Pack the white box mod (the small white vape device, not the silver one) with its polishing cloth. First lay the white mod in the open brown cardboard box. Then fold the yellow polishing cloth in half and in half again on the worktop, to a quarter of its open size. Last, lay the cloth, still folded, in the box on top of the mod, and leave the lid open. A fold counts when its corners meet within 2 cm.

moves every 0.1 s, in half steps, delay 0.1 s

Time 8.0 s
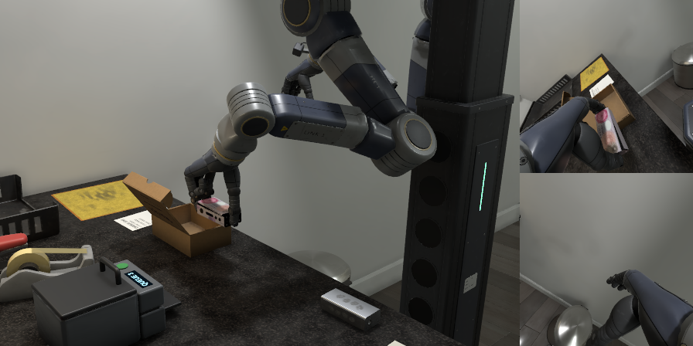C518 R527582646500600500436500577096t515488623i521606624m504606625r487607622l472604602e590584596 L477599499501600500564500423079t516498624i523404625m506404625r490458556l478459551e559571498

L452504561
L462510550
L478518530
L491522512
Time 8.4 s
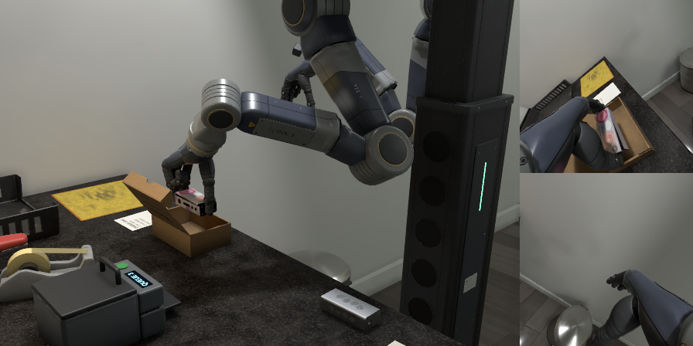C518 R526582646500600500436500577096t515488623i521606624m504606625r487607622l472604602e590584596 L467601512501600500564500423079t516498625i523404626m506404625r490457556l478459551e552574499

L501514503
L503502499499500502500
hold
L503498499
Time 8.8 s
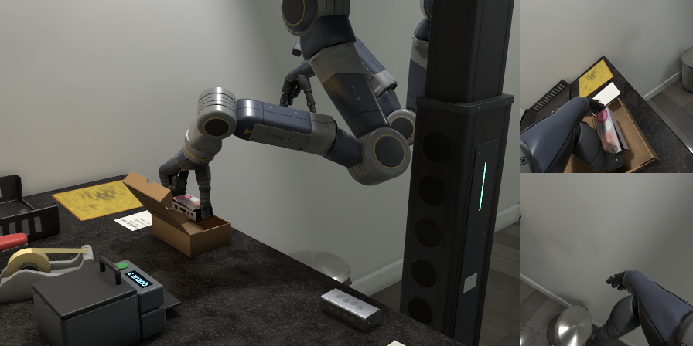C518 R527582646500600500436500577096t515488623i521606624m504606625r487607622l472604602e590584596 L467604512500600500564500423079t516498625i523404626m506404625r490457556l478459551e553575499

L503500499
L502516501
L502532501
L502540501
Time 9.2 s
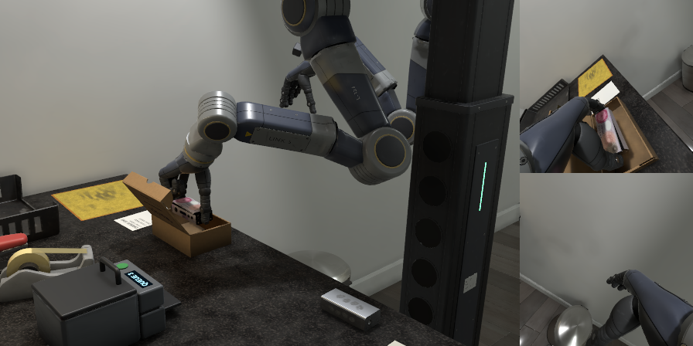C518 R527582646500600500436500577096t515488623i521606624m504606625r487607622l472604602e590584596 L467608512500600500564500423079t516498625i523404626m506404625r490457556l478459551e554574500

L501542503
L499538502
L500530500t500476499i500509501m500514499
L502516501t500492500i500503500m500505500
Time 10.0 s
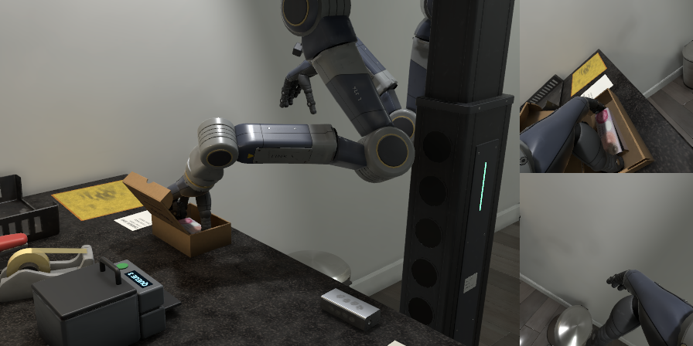C518 R527582646500600500436500577096t515488623i521606624m504606625r487607622l472604602e590584596 L466617513500600500564500423086t515502624i524400625m506402625r490457556l478459551e555574502

L503500499i500499500
Li500503500m500497500
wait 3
L500480500m500499501
L502458501
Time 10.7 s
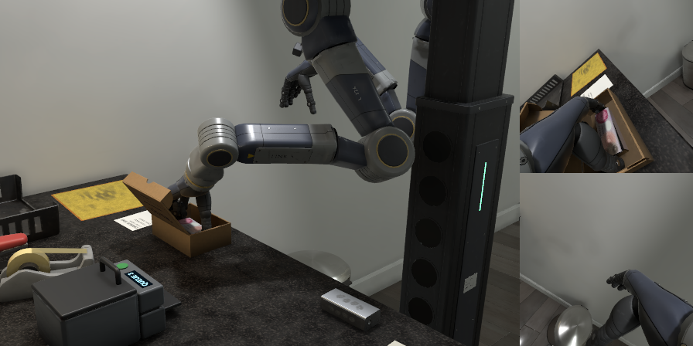C518 R527582646500600500436500577096t515488623i521606624m504606625r487607622l472604602e590584596 L466616513500600500564500423088t515503624i523402625m506399625r490457556l478459551e555575502

L503440499500496500500t500501500m500503500r500500501l500500501
L503436497500488500500t500499500i500502500r500502510l501502508
L504458500500478500500m500504500l501502508
L507482498500470500500t500493501i500503500m500501500
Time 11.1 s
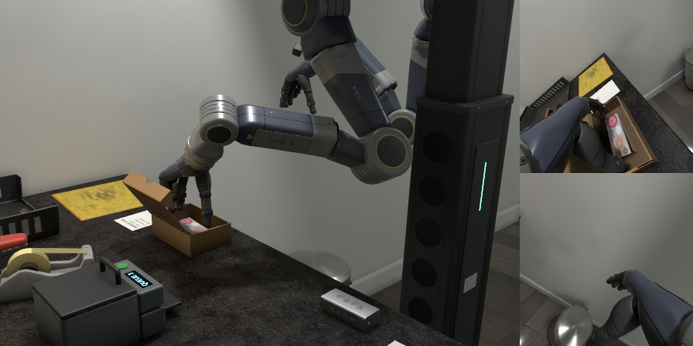C518 R527582646500600500436500577096t515488623i521606624m504606625r487607622l472604602e590584596 L467604513500600500569500427086t515503624i523403625m506401625r490459562l478460556e555575502

L508492496502466501500t500485501i500507501m500506500r501500500l501500500
L510494497502464501500t500497500i500503500m500505500r500500501l500500501
L510494497500464500500i501500500m501500500
L507494498500468500500i500499499m500502500l500500501
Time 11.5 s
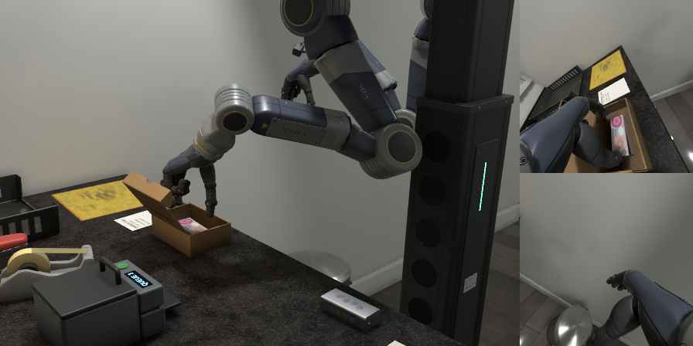C518 R527582646500600500436500577096t515488623i521606624m504606625r487607622l472604602e590584596 L468603512500600500586500448072t515495625i523408626m506406625r490460565l479461559e562573507

L504496500500480500500m500502500e523484489
Le518474458
Le514468445
Le512466445
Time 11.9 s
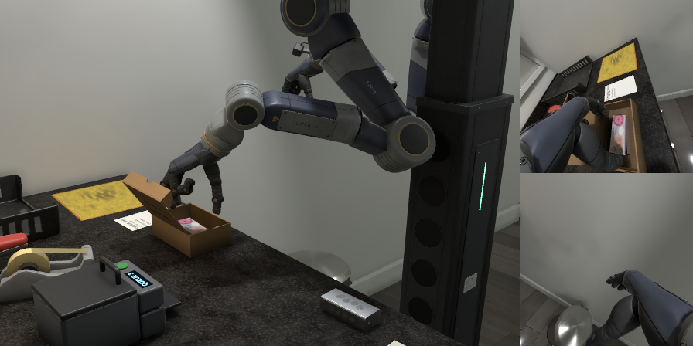C518 R527582646500600500436500577096t515488623i521606624m504606625r487607622l472604602e590584596 L469602512500600500591500459076t515498624i523408625m506408625r490460566l479461560e565570504

L503500497500496500500t500498500i500503501m500501500e513470460
L505498498500482500500t500493501i500505501m500503500r500500499l500500499e517484495
L507494498499474502500t500498500i500502500m500501500r501500500l501500500
L504494500499484502500t500501500m500501500e513488494
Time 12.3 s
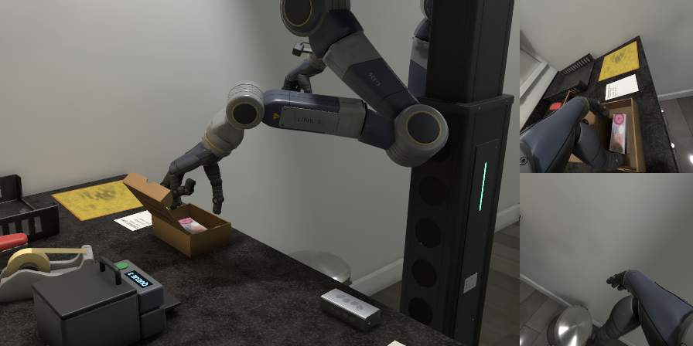C518 R527582646500600500436500577096t515488623i521606624m504606625r487607622l472604602e590584596 L469602512500600500595500468069t515494625i523411626m506409625r490460566l478461559e569564498

L502498501i500498500r500500501e502478465
L501500498500498500500t500501500i500501500e501476464
L503498497500486500500t500495500i500504500m500503500r500500499l500500499e508490496
L507496498500474500500t500498500i500502500m500502500r500501500l499500500
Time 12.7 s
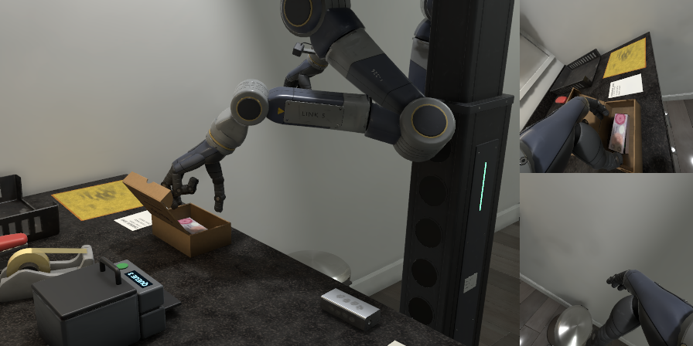C518 R527582646500600500436500577096t515488623i521606624m504606625r487607622l472604602e590584596 L469601512500600500596500472071t515496625i523410625m506410625r490460566l479461560e570560493

L506496500500480500500t500492500i500504500m500504500r500500499l500500499e508496507
Lt500501500i500499500m501500500r500500501l500500501e502480473
Lt500501500i501500500m500501500e497476463
L501500496500488500500i500499500
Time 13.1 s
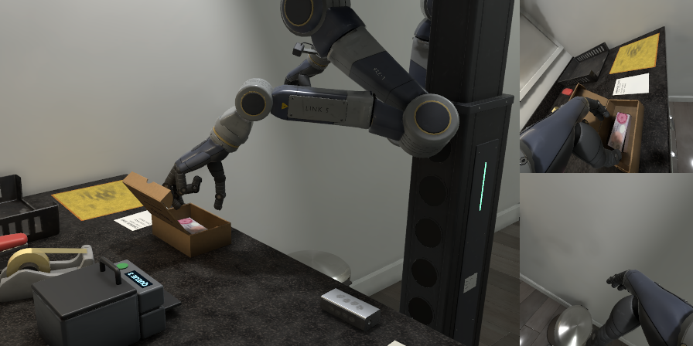C518 R527582646500600500436500577096t515488623i521606624m504606625r487607622l472604602e590584596 L470601512500600500599500485064t515492625i523414625m507413625r490460566l479461560e571557491

L504500495500474500500e507512526
L503498499500478500500r500500499e507504511
L502498501e499486480
Le495478466
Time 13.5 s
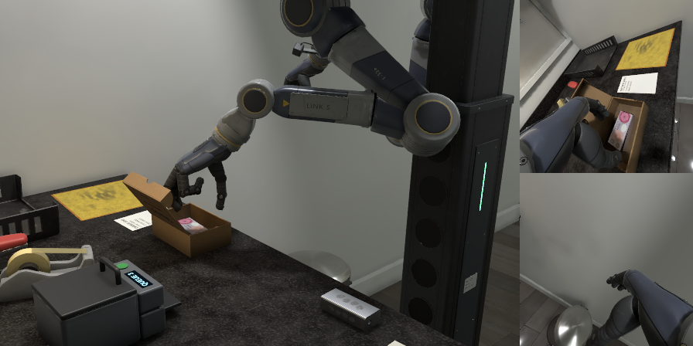C518 R527582646500600500436500577096t515488623i521606624m504606625r487607622l472604602e590584596 L470601511500600500600500499065t515493625i523413625m506413625r490460566l479461560e572557492

L501502496500492500500t500498500i500501500m500501500l500500499
L502504494499478502500t500491499i500505500m500505499r500500499l500500498
L501504496500468500500t500499500i500501500m500501500r499500500l500500499
L501504496500466500500t500491500i500506500m500506500r500500499l500500499e496524528
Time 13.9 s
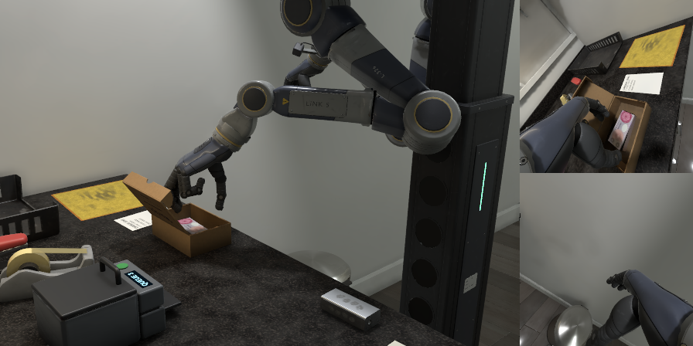C518 R527582645500600500436500577096t515488623i521606624m504606625r487607622l472604602e590584596 L470602510500600500600500507060t515490625i523415625m506415625r490460565l479461559e572558493

L502504494500466500500t500501500i500501500m500502500r500500501l500500501e494514511
L503506492500464500500i500501500m500501500e490514505
L502506494500464500500t500502500i500501500m500501500e487520512
L502506494500466500500i500501500m500501500e484522515
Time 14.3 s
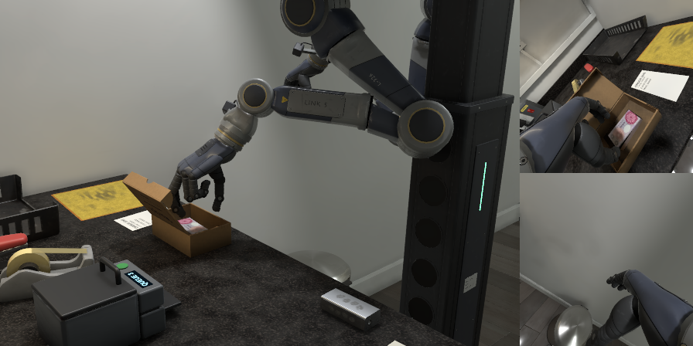C518 R527582646500600500436500577096t515488623i521606624m504606625r487607622l472604602e590584596 L471603509500600500593500537055t515488624i523418625m506418625r490460566l478461560e570563498

L502504494500466500500t500497500i500501500
L502504494500468500500t500490499i500505500m500504499r500500498l501500498e482524519
L501508496500476500500t500497500i500502500m500501500r500500499l501500500
L501514498500484500500t500491499i500505499m500505499r500500498l500500499
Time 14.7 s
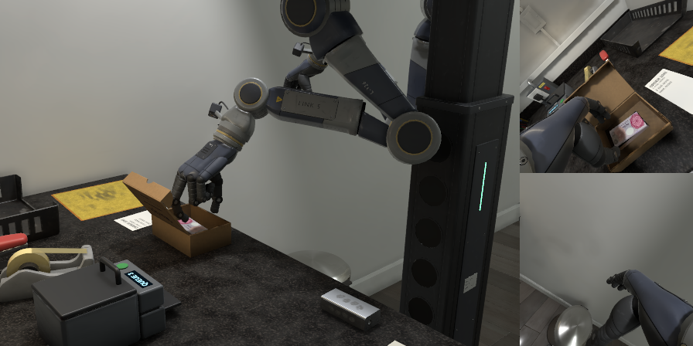C518 R527582646500600500436500577096t515488623i521606624m504606625r487607622l472604602e590584596 L471604508500600500582500557049t515484624i523420625m506420625r490460566l479461559e568567501

L501522496500488500500t500504500i500499500m500499501r500500501l500500501
L503528499
L503530499
L503530499
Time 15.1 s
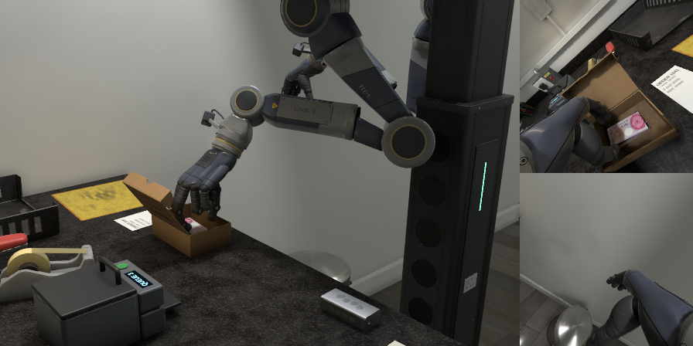C518 R527582646500600500436500577096t515488623i521606624m504606625r487607622l472604602e590584596 L471609508500600500577500564047t515483624i523422625m506422625r490460566l479461559e567568503

L503528499
Lt500495500i500505500m500504500
Lm500509501
Li500505500
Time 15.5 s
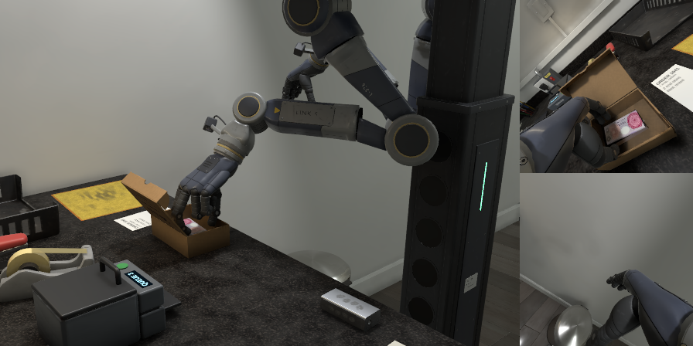C518 R527582646500600500436500577096t515488623i521606624m504606625r487607622l472604602e590584596 L470610508497600498577504564046t515483624i523422625m506422625r490460566l479461560e568568502

Lt500497501i500505500m500504501
Lt500501500i500501500m500499500
Lt500493499i500502500m500501500r500500499l500500499
Lr500500498l500500498
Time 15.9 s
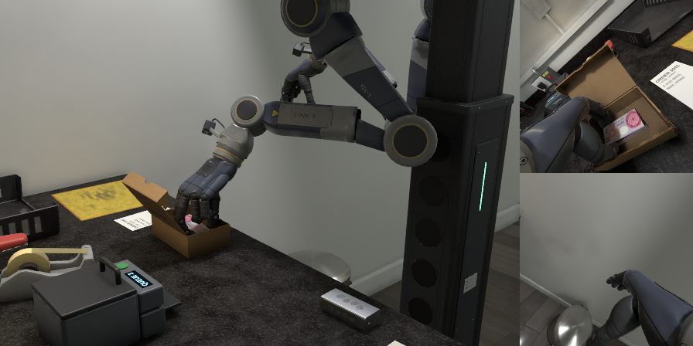C518 R527582646500600500436500577096t515488623i521606624m504606625r487607622l472604602e590584596 L471612508498600499577502564035t515479624i523428625m506430624r490460566l479461560e567568502

Li500502499
Lt500498500i500501500m500501500
Lt500501500i500499500m500499500r500500501l500500501
Lt500502500i500498500m500498500
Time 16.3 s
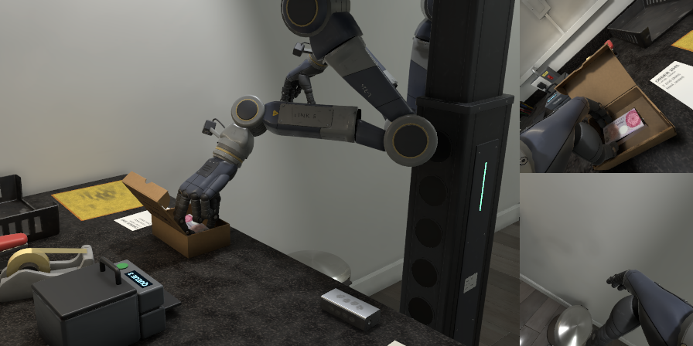C518 R527582646500600500436500577096t515488623i521606624m504606625r487607622l472604602e590584596 L471612508498600499577502564035t515479624i524428625m506430624r490460564l478461558e568568502

Lt500503500i500496500m500496500
Lt500505500i500495500m500495501r500500501
Lt500506500i500495500m500492501
Lt500507500m500490502l500500501
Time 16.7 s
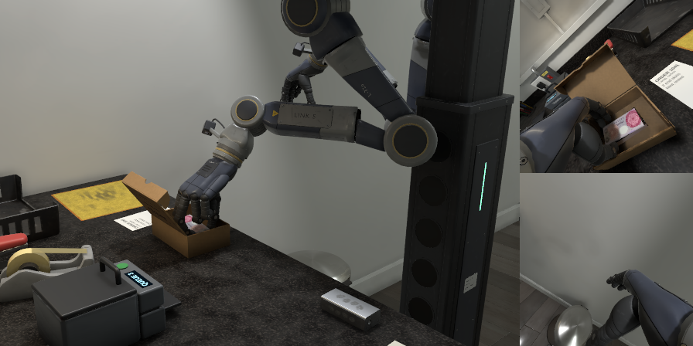C518 R527582646500600500436500577096t515488623i521606624m504606625r487607622l472604602e590584596 L471612508499600499577501564038t515479624i524423625m506430623r490460566l478461559e567568503

Lt500509500m500488502
Lt500510500m501487503
Lt500511500m501485503l501500500
Lt500513500m501484503
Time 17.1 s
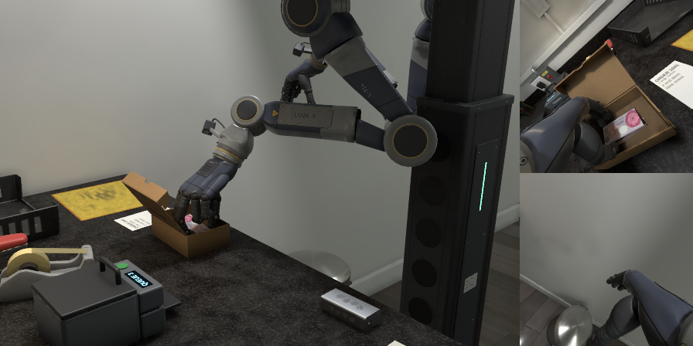C518 R527582646500600500436500577096t515488623i521606624m504606625r487607622l472604602e590584596 L471612508499600500577501564039t515479624i524422625m506429624r490460566l478461560e567568503

Lt500514500m501483502
Lt500515500m500482502
Lt500516500m500481502
Lt500517500m500480501
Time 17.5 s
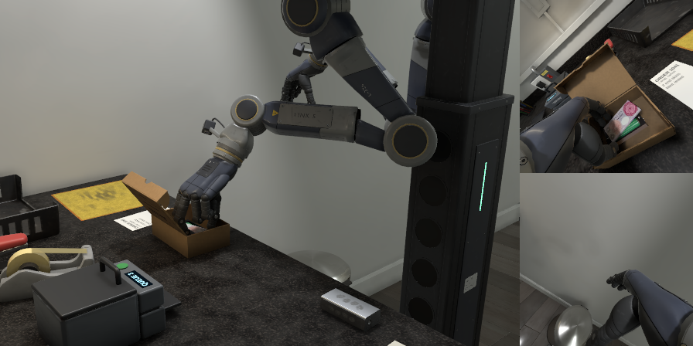C518 R527582646500600500436500577096t515488623i521606624m504606625r487607622l472604602e590584596 L471612508499600500576501564040t515479624i524422625m506428625r490460566l479461560e567568503

Lt500519500m500479501
Lt500520500m500478501
Lt500521499m501477500
Lt500522499m501476500
Lt500524499m501475500
Lt500527499m501473500
Lt500528499m501471500
Lt500529498m500470500
Lt500524499m500484502
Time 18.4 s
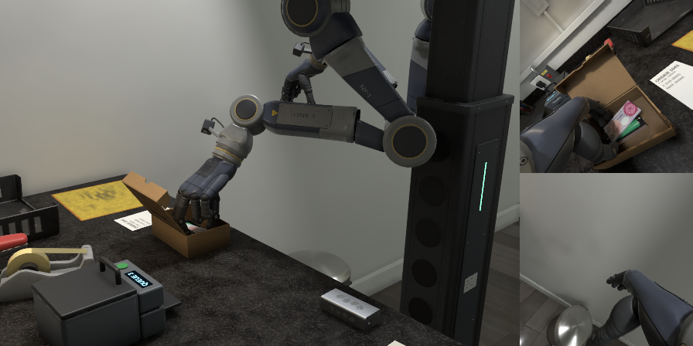C518 R527582646500600500436500577096t515488623i521606624m504606625r487607622l472604602e590584596 L471612508500600500576500565038t515478624i524422625m506428625r490460566l479461560e567568503

Lt500508500i500503500m500497501r500500499l500500499
Lt500504500m500497500r500499498l500500498
Lt500500499i500504500r500500497l500500497
L503500499t500504500i500498500m500493501r500500497
L503482499t500504500i500502500m500499501r500500499
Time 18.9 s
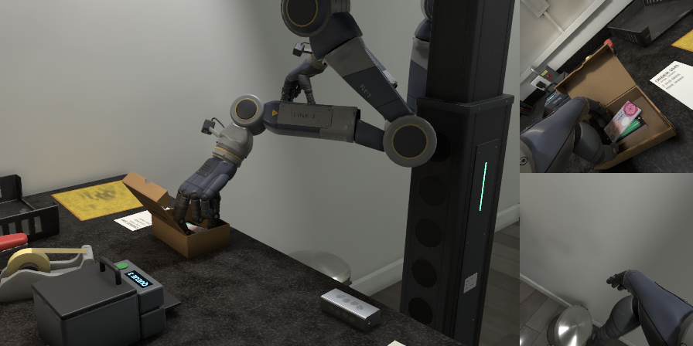C518 R527582646500600500436500577096t515488623i521606624m504606625r487607622l472604602e590584596 L471612508499600500577500564038t515479624i524425625m506429624r490460563l479461557e567568503

L500464500500504500500
L499452502500512500500i500501500m500499500r500500502l500500502
L499460504500520500500i500498500m500497500
L497480503500528500500i500497500m500496500r500500502
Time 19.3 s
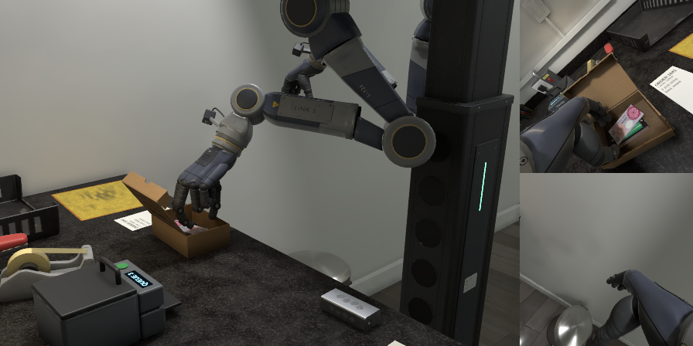C518 R527582646500600500436500577096t515488623i521606624m504606625r487607622l472604602e590584596 L471604508500600500580500559043t515483624i524425625m506426625r490460564l479461558e567568502

L496494505500534500500t500499500i500499500m500498500r500500502l500500502e512476468
L498500506500536500500
L498500506500534500500t500497500i500501500m500501500l500500501
L498498506500534500500t500492499i500503499m500504499r500500498l500500498
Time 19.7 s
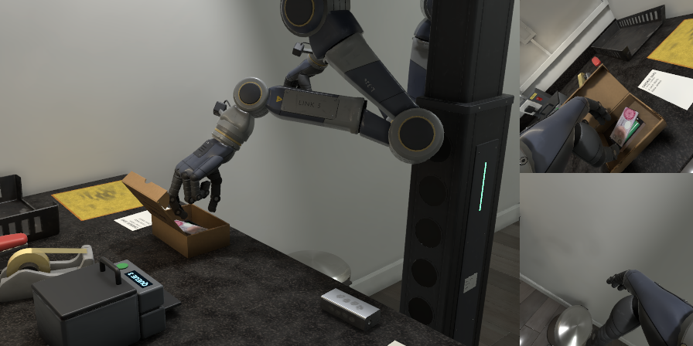C518 R527582646500600500436500577096t515488623i521606624m504606625r487607622l472604602e590584596 L470603509500600500593500537044t515483624i524424625m506424625r490460566l478461560e569563495

L496498505500534500500t500498500i500501500m500501500r499500500l501500500
L496498505501534503500t501493500i500504500m500503500r500500499l501500499
L496498505501534503500t500501500i500499500m500500501r500500501l500500501
L496500505500534500500t500503500i500500501
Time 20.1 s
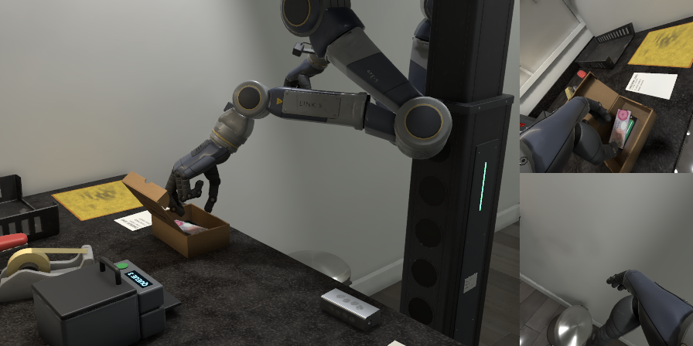C518 R527582646500600500436500577096t515488623i521606624m504606625r487607622l472604602e590584596 L468603511500600500599500511035t515476624i524427625m506427625r490460565l479461559e569556486

L496502505500534500500t500503500i500500501m501500500e487476465
L495504502500534500500i500501500m500501500e491484478
L495504502500534500500t500498500i500502499m500502499e490490481
L495504502500534500500t500493499i500504499m500504499r500500499l501500499e486492480
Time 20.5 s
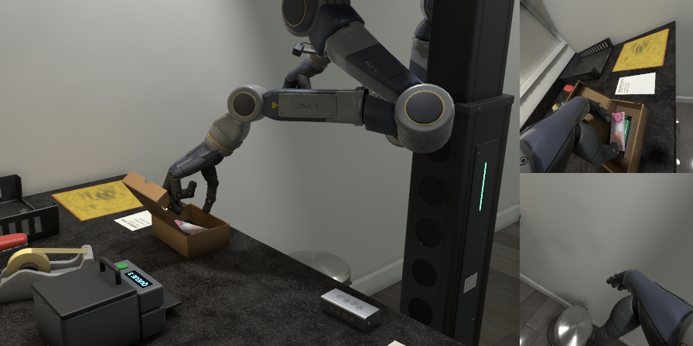C518 R527582646500600500436500577096t515488623i521606624m504606625r487607622l472604602e590584596 L467603511500600500599500484037t515479624i524427626m506427625r490460566l478461560e566552480

L494504504500534500500t500499500i500501500m500501500r499500500l501500500e484494479
L494502504502534501500t501492499i500505500m500504500r500500499l500500499e482496485
L495502502502534501500t500501500i500500501m500500501r500500501l500500501e485502490
L497504503499530502500t500494499i500503499m500503499r500500499l500500499e484508496
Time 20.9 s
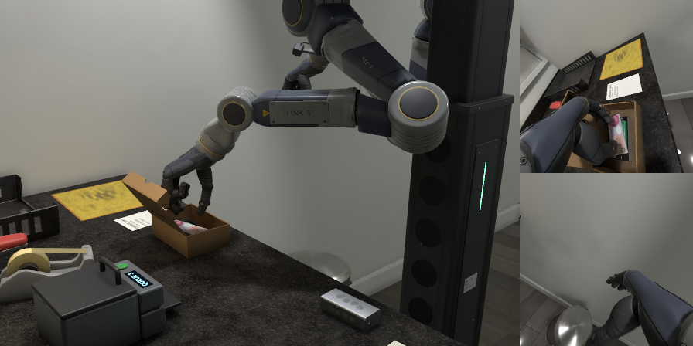C518 R527582646500600500436500577096t515488623i521606624m504606625r487607622l472604602e590584596 L465604512500600500591500459027t516473623i524431625m506431625r490460565l479461559e562551476

L497504503499524502500t499504501i500499500m500499500r500500501l500500501e487512501
L499502502500516500500e490512503
L500500500500510500500
hold
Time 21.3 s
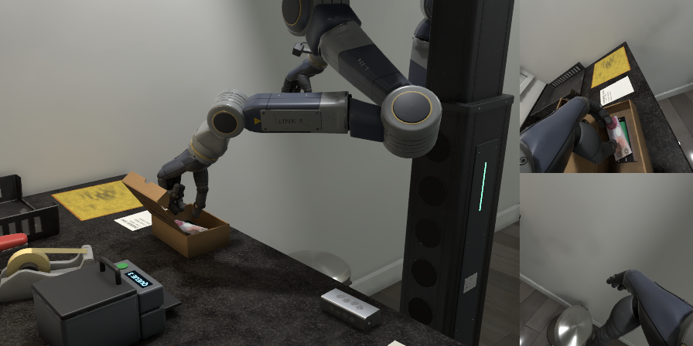C518 R527582646500600500436500577096t515488623i521606624m504606625r487607622l472604602e590584596 L465605513500600500583500445030t515476624i524430625m506430625r490460566l478461560e559553476

L502498501
hold
hold
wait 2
L504500500
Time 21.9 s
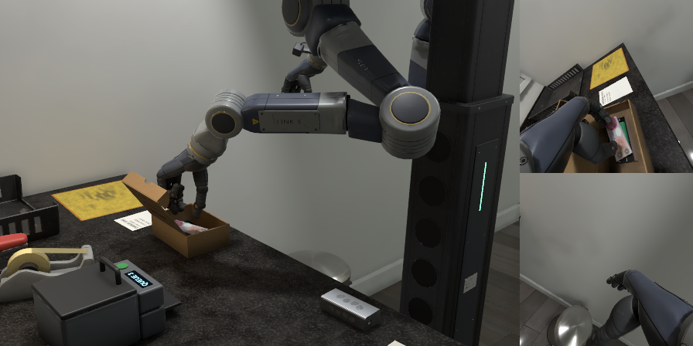C518 R527582646500600500436500577096t515488623i521606624m504606625r487607622l472604602e590584596 L464605513500600500583500444031t515476624i524430625m506430625r490460566l478461560e559553476

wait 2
L502498501
hold
L502500501
L503508499
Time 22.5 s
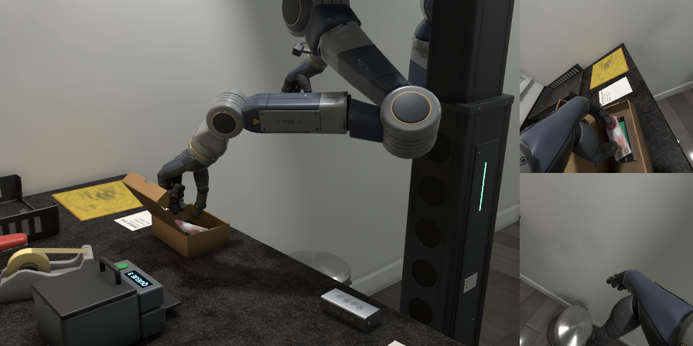C518 R527582646500600500436500577096t515488623i521606624m504606625r487607622l472604602e590584596 L465605513500600500583500444031t515476624i524430625m506430625r490460566l478461560e559553476

L501516498
L500518500
L500518500
L502518501
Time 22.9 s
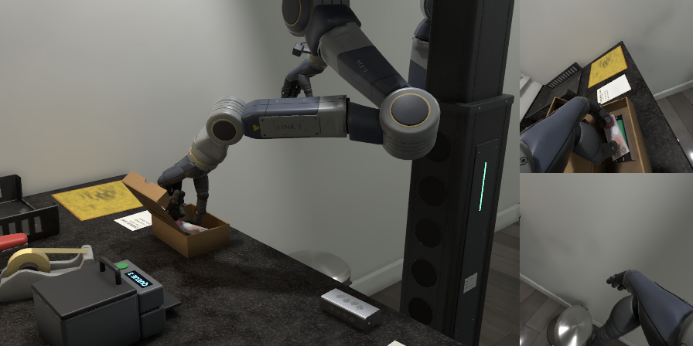C518 R527582646500600500436500577096t515488623i521606624m504606625r487607622l472604602e590584596 L465609513500600500583500444031t515476624i524430625m506430625r490460566l478461560e559554477

L503516499500502500500e500508506
L504508500500508500500e498506506
L507502498500514500500e497502501
L509502499500518500500e497504501
